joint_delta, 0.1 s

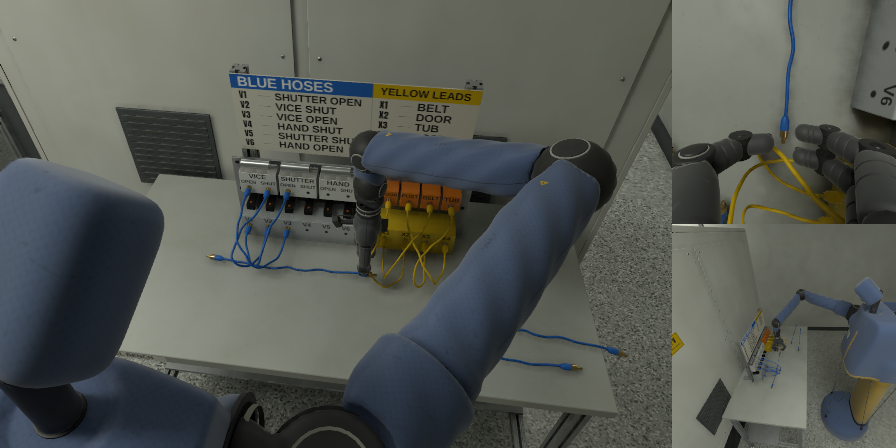R joints 100 37 -117 100 -69 4 151, 776 -225 61, 0 0 -100, 100 2 0, 22, tips 0 -23 159, 15 22 160, -15 21 160. Torso joints 764. Base. Camera -105 -270 1073, 70 10 -71, 14 -99 0

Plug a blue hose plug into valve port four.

R495499500498504496499500t500499500i500500500m500500500 B500500500
